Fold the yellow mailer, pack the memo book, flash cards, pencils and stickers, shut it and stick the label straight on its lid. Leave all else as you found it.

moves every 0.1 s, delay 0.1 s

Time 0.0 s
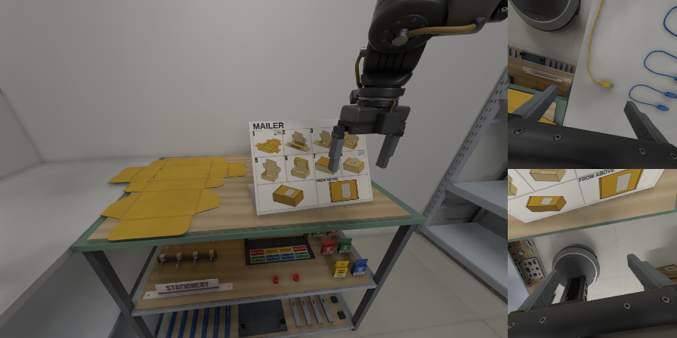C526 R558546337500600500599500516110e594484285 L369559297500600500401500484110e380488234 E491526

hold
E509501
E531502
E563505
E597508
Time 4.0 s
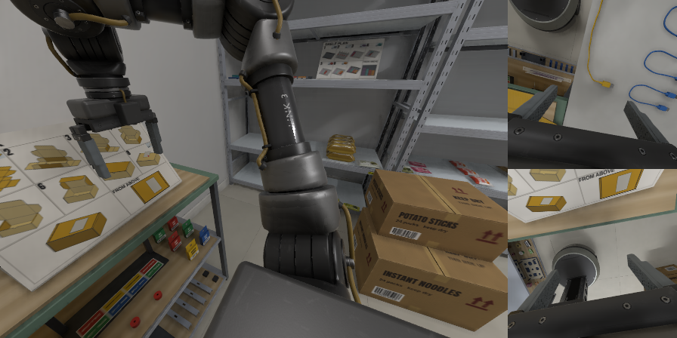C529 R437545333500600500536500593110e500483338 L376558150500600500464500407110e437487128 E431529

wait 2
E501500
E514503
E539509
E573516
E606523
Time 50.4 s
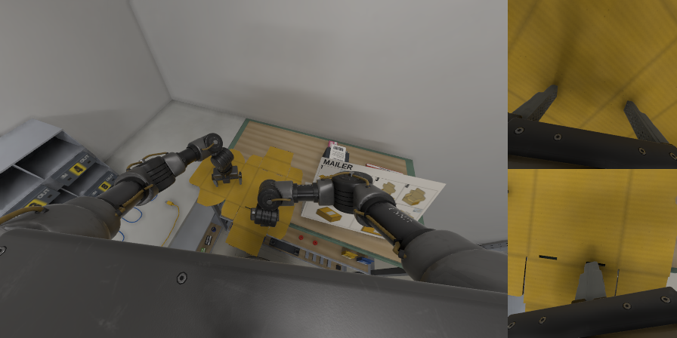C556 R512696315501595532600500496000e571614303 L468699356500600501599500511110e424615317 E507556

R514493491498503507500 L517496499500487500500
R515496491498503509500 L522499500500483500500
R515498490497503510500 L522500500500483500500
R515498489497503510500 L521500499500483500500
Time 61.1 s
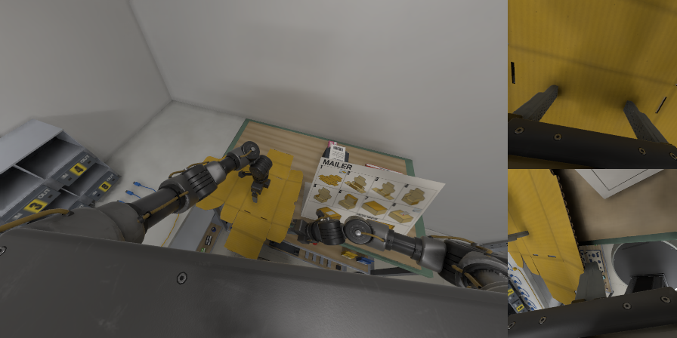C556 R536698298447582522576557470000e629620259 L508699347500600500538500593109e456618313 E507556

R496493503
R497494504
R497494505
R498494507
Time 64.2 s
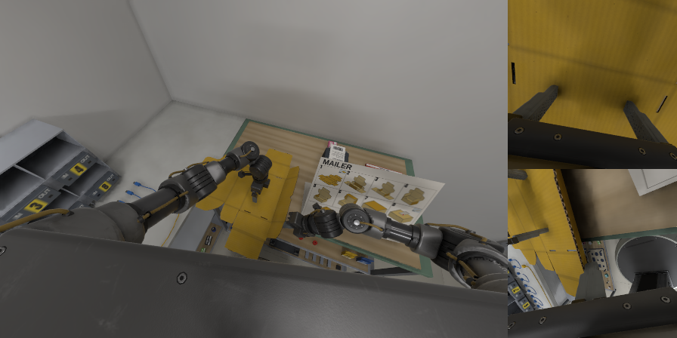C556 R530688302447582521576557469000e626618267 L507699347500600500537500593109e456618313 E507556

R492498506
R492498506
R493497506
R493497507
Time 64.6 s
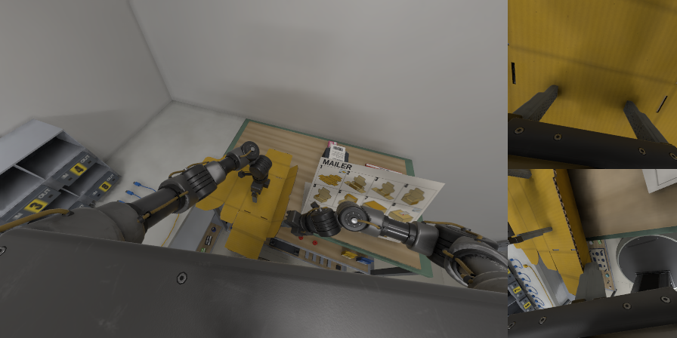C556 R529687303447582521576557469000e625618268 L507699347500600500537500593109e456618313 E507556

R494497508
R495497509
R497497509
R498498510
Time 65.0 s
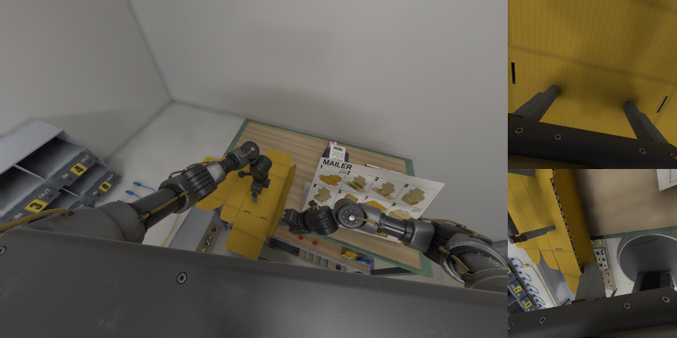C556 R526686304447583520577556470000e623618271 L507699347500600500537500593109e457618313 E507556

R499498509
hold
hold
hold
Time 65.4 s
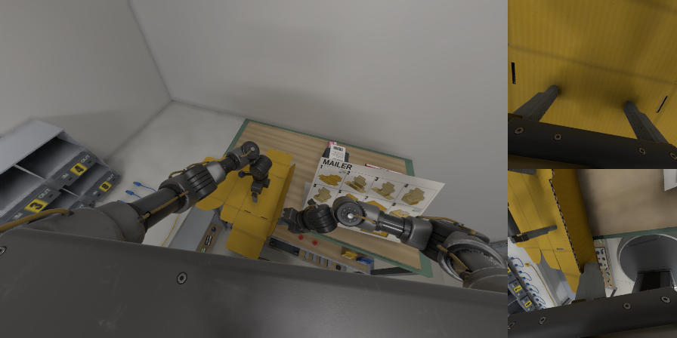C556 R526686304447583520577556470000e623618271 L508699347500600500537500593109e457618313 E507556

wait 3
R500499509502502500500
R498498510
R497497512503503500500
R496497513
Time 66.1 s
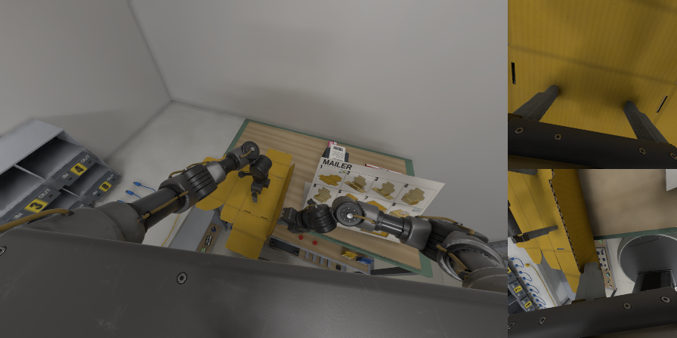C556 R525685306447582521577557470000e622619272 L507699347500600500537500593109e457618313 E507556

R496497511
R496498509
R496498509
R495498508
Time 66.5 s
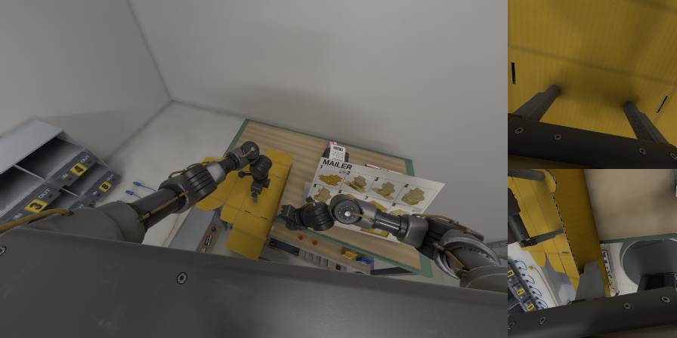C556 R524684308448582523576557469000e621619273 L507699347500600500537500593109e456618313 E507556

R495499508
R494499507
R494499506
R494499505
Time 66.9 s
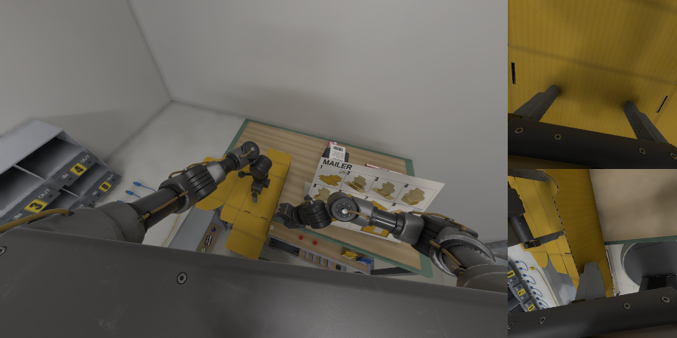C556 R522684309448582523576557469000e619619275 L507699347500600500537500593109e456618313 E507556

R494499505
R493499505
R493499505
R493499505e496499505
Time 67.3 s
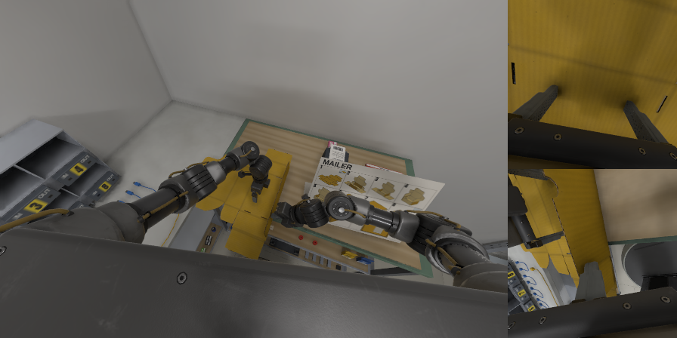C556 R520684310448582523576557469000e617620276 L507699347500600500537500593109e456618313 E507556

R494500504
R495500504
hold
hold
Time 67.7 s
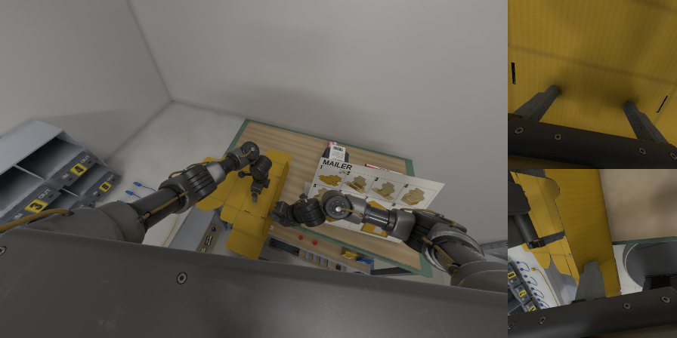C556 R518684311448582523576557469000e616620277 L507699347500600500537500593109e456618313 E507556

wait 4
R503499500500500501500
R507498499499499501500
R512499497
R513500496
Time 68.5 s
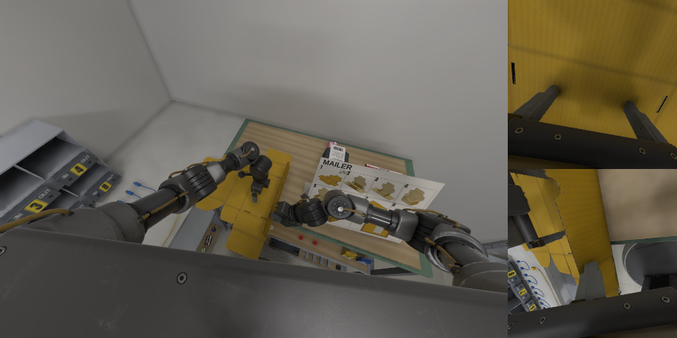C556 R521684310447582522576557470000e618619276 L508699347500600500537500593109e457618313 E507556

R514503496
R513505496
R513506496
R512506496
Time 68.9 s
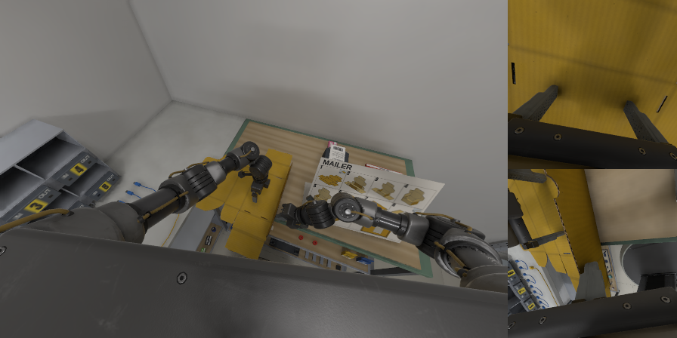C556 R526685308447582522576557470000e623618272 L507699347500600500537500593109e457618313 E507556

R508505498
hold
hold
hold
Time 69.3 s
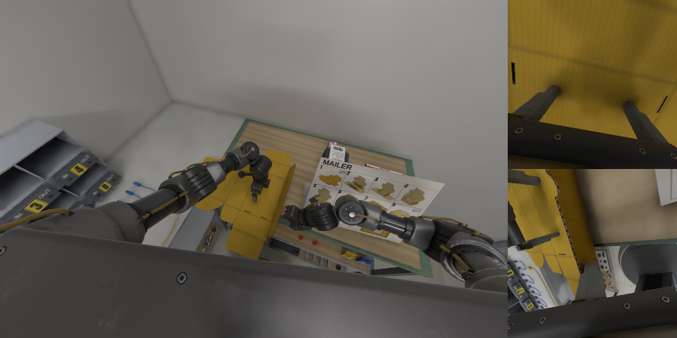C556 R528686307447582522576557470000e624618271 L508699347500600500537500593109e457618313 E507556

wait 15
R498500502
R496499503
R495498504500500499500
R494498505
R494498505
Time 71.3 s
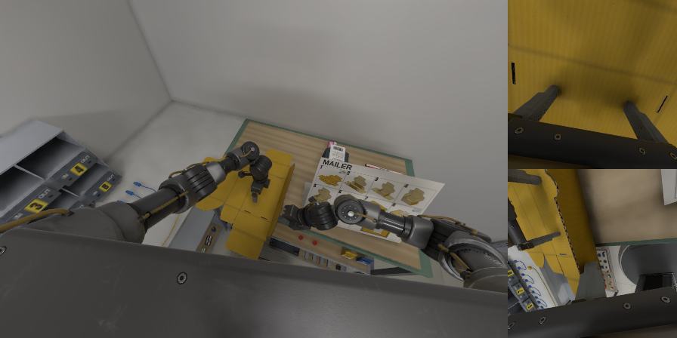C556 R527685308448582522577557470000e623618273 L507699347500600500537500593109e457618313 E507556

R494498504
R494498504
R493498504
R493498504
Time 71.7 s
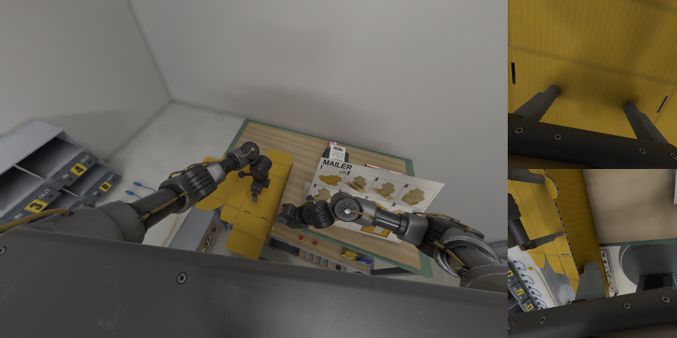C556 R525685309448583522577556470000e621618274 L507699347500600500537500593109e456618313 E507556

R493498504
R493498504
R493499504
R493500504
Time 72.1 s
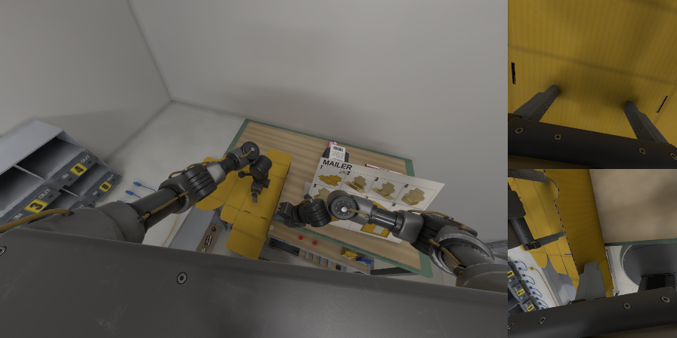C556 R522684310448583522577556470000e619619276 L507699347500600500537500593109e456618313 E507556

R493500504
R493500504e496500507
R494500503
R494501503
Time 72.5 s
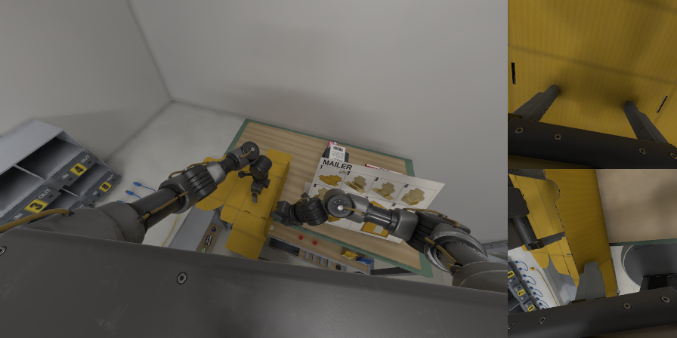C556 R520684311448583522577556470000e617619278 L507699347500600500537500593109e456618313 E507556

R493501503
R493501503
R493501503
R493502503
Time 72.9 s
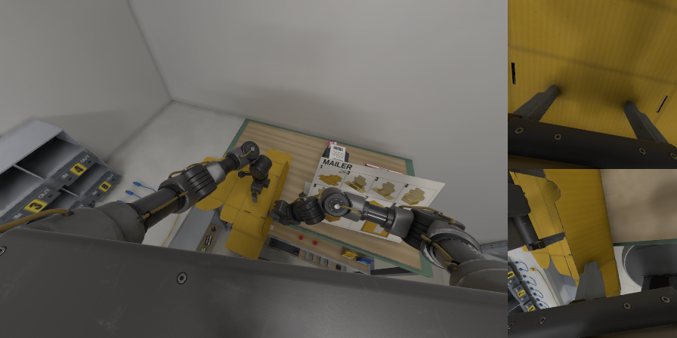C556 R518684312448583522577556470000e615620279 L507699347500600500537500593109e456618313 E507556

R493502504
R493502504
R493502504
R493502503
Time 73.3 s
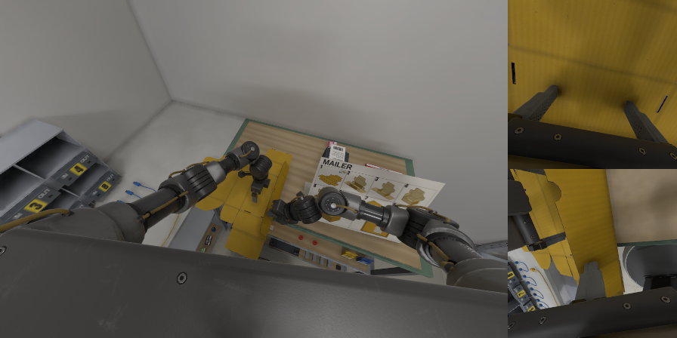C556 R515685313448583522577556470000e612620280 L507699347500600500537500593109e456618313 E507556

R493503503
R493503503
R494504503
R494504503
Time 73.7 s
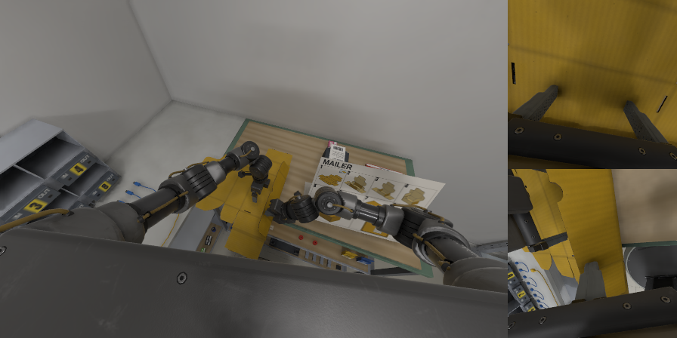C556 R513686314448583522577556470000e610621281 L507699347500600500537500593109e456618313 E507556

R494504503
hold
hold
hold
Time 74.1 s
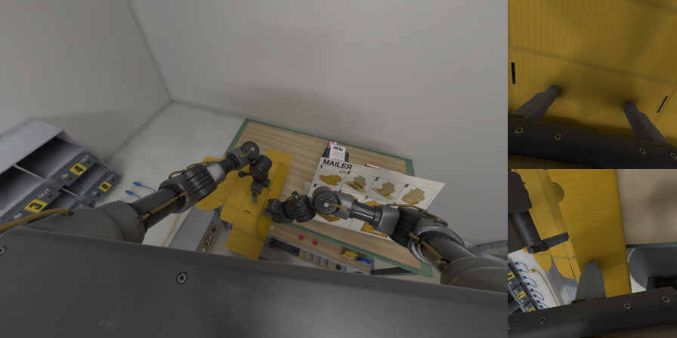C556 R512687314448583522577556470000e609622281 L507699347500600500537500593109e456618313 E507556

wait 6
R503498498499499501500
R508495494
R512494492
R514495492
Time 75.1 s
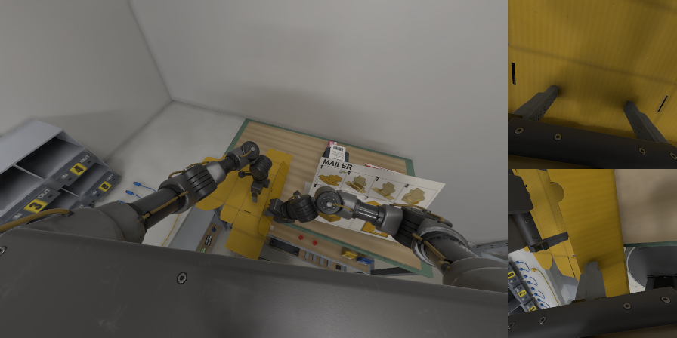C556 R514685313447582521576557470000e612621280 L507699347500600500537500593109e456618313 E507556

R515497491 L499508497
R516498493
R516501493
R516502494
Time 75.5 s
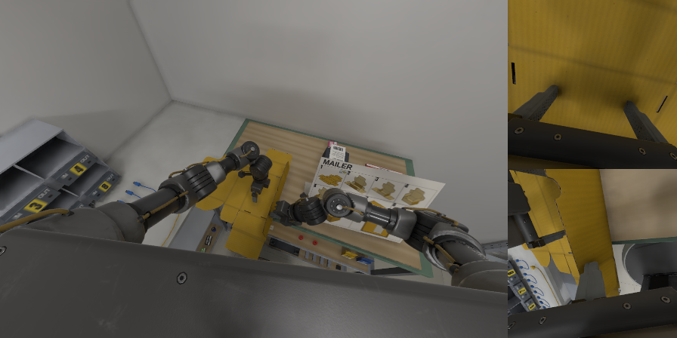C556 R520683310447582521576557470000e618619276 L508699347500600500537500593109e457618313 E507556

R516504494
R514504495e512495491
R509503497
hold
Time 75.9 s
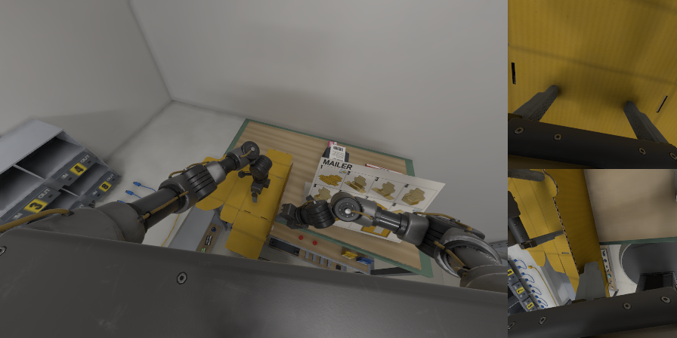C556 R526685308447582521577557470000e622618273 L507699347500600500537500593109e457618313 E507556

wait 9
R500501502
hold
hold
R500501501
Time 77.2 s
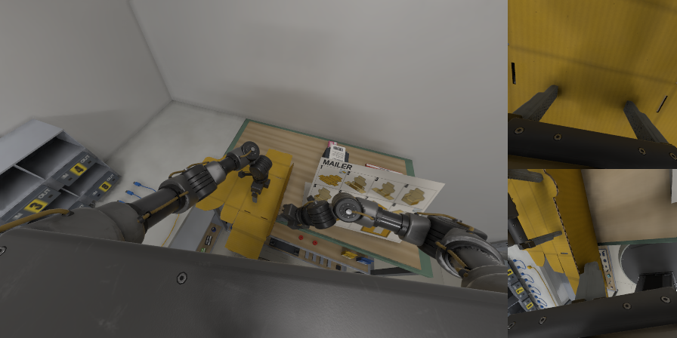C556 R526685308447582521577557470000e622618273 L508699347500600500537500593109e457618313 E507556

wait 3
R498500501
R496499502
R494498503
R494498503500501500500
R494497503
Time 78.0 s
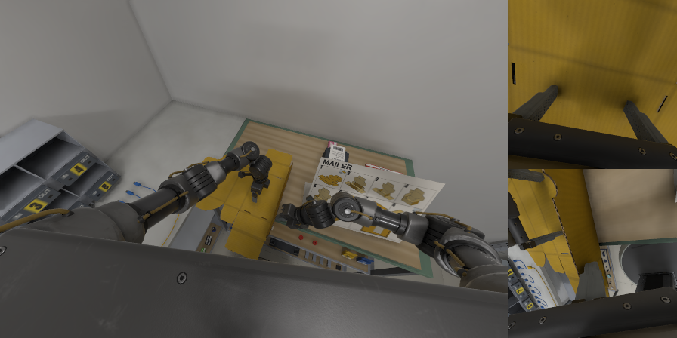C556 R524685309447582521577557470000e621618274 L508699347500600500537500593109e457618313 E507556

R494497503
R494498503
R494499504
R494499504
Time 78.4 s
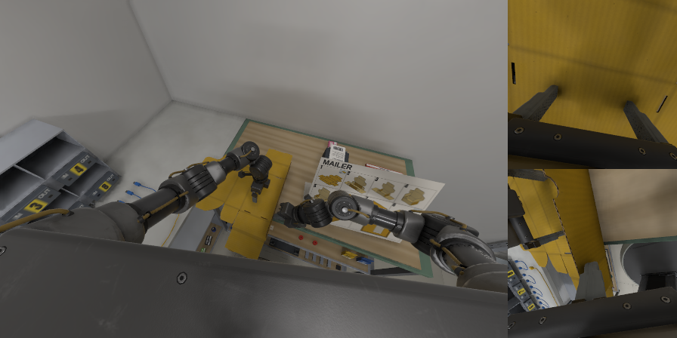C556 R522684309447582521576557469000e619619276 L508699347500600500537500593109e457618313 E507556

R494499504
R494500503
R494500503
R494501503
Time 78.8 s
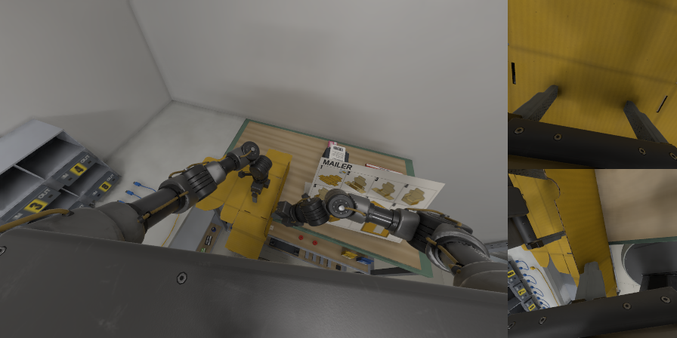C556 R520684310447582521576557469000e617619277 L508699347500600500537500593109e457618313 E507556

R494501503
R494501504
R494501504
R494501504
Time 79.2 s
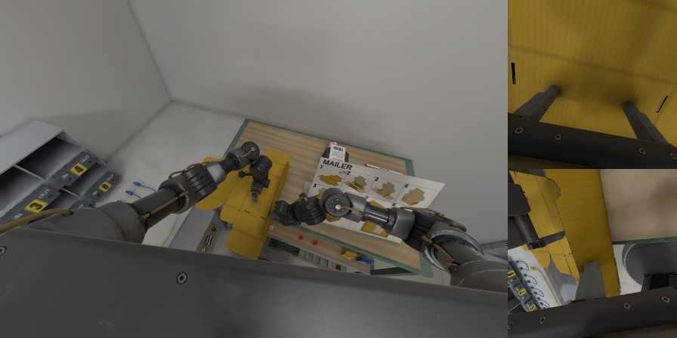C556 R518684311448582521576557469000e615620278 L507699347500600500537500593109e457618313 E507556

R494502504
R494502503
R494502503
R493502503
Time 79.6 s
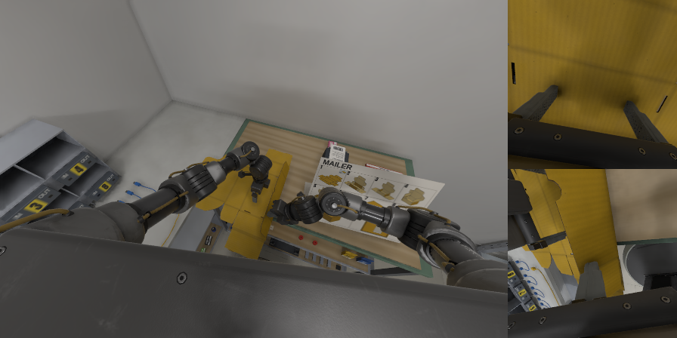C556 R516685312448582521577557469000e613621279 L507699347500600500537500593109e457618313 E507556

R493502503
R493503503
R494503503
R494504503
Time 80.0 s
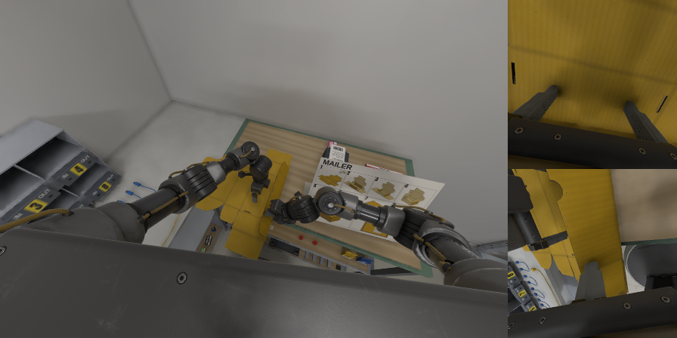C556 R514686313448582521577557469000e611622280 L507699347500600500537500593109e457618313 E507556

R494504503
R494504504e496501503
R494504504
R494504503
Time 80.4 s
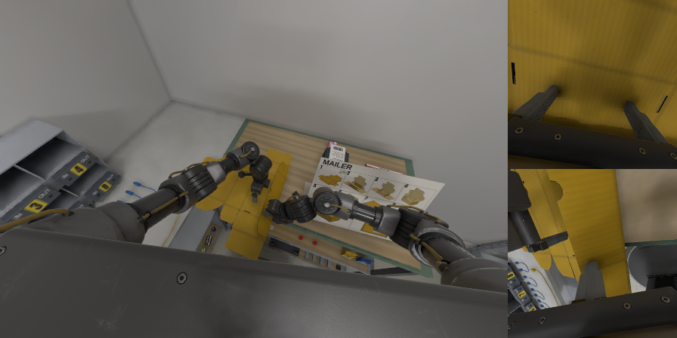C556 R512687314447582521576557469000e609622281 L507699347500600500538500593109e456618313 E507556

R494505503
R494505503
R493505503
R493505503
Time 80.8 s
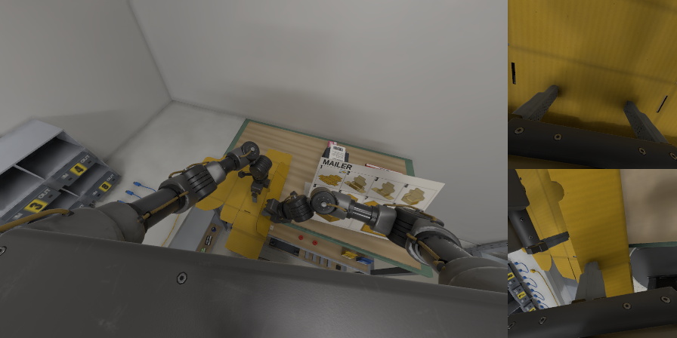C556 R510688315448582521576557469000e607623281 L507699347499600500538500593109e456618313 E507556

R492506503
R492507503
R493508503
R500499501
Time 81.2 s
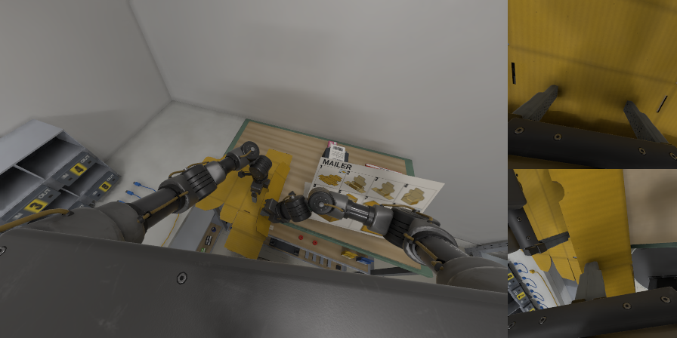C556 R509689315448582521576557469000e606624282 L507699347499600500538500592109e456618313 E507556

hold
hold
hold
hold
